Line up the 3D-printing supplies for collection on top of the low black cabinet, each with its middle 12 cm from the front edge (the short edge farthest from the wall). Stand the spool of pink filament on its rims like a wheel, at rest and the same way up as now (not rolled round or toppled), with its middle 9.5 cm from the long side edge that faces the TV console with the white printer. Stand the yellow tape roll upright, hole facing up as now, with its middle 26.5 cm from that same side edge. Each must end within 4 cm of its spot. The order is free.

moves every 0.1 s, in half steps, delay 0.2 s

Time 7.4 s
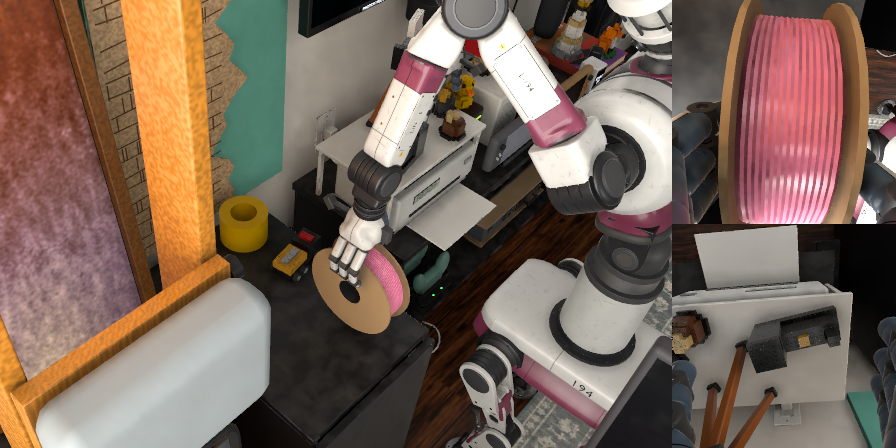C545 R570722568500600500432500426126t500425645i523574647m500574647r477574647e640632588 L530759478500600501566500575058t500540644i523465647m500465647r477465647e560629497

L502518500
L502510500
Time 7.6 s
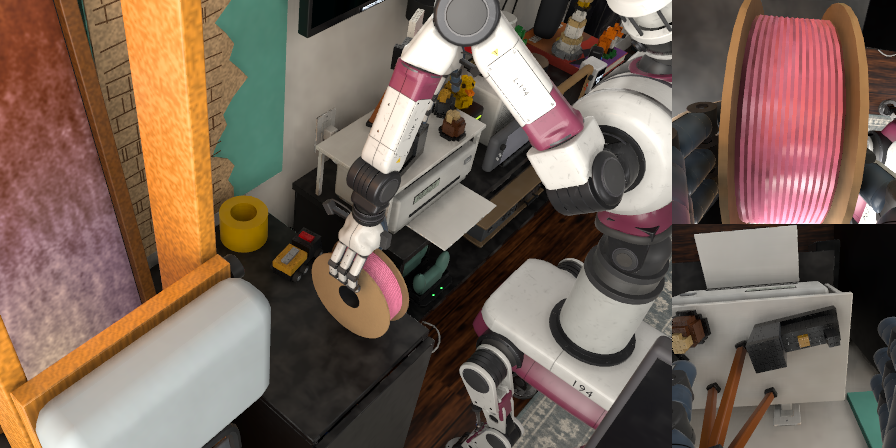C545 R570722568500600500432500426126t500425645i523574647m500574647r477574647e640632588 L530762477500600500566500575058t500540645i523465647m500465647r477465647e558631496

hold
hold
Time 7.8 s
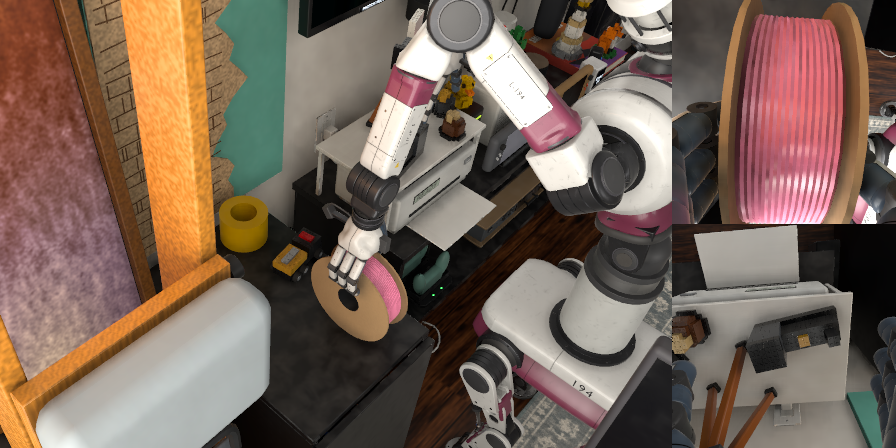C545 R570722568500600500432500426126t500425645i523574647m500574647r477574647e640632588 L530764478500600501566500575058t500540644i523465646m500465646r477465647e555632494

hold
hold
